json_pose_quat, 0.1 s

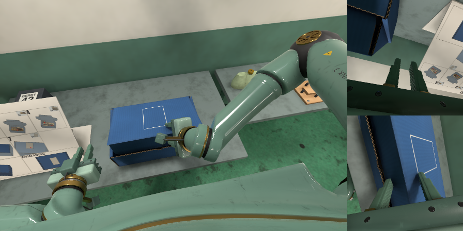R 338 -52 167, 56 31 -76, 81 -1 59, 54. L 324 224 187, 90 3 -43, -6 100 -5, 20. Base. Head -12 57. Camera 92 -14 671, 53 -11 -84, -20 -98 0
{"right": {"position": [0.338, -0.052, 0.167], "rotation": [0.110, 0.631, 0.696, 0.325], "gripper": 0.054}, "left": {"position": [0.324, 0.224, 0.187], "rotation": [0.535, -0.039, 0.844, -0.006], "gripper": 0.020}, "base": [0.000, 0.000, 0.000], "head": [-0.202, 1.000]}

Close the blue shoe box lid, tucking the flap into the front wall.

{"right": {"position": [0.336, -0.053, 0.159], "rotation": [0.120, 0.626, 0.696, 0.331], "gripper": 0.051}, "left": {"position": [0.325, 0.224, 0.187]}, "head": [-0.205, 0.998]}
